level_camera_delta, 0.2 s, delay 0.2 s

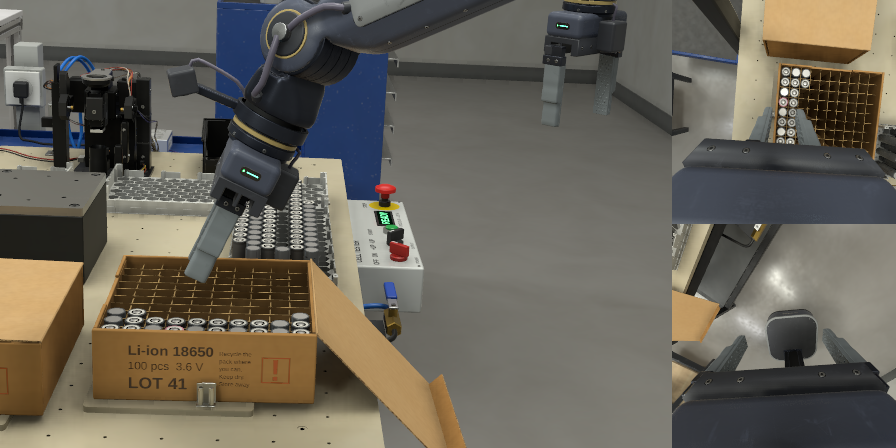R 311 252 1309, 0 100 0, 68 0 73, 110. L -108 336 936, -41 91 -3, -5 1 100, 33. Camera 480, 1 30 95, 100 -5 0

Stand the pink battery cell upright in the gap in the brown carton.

R500500500500500500500 L508481501500500500500
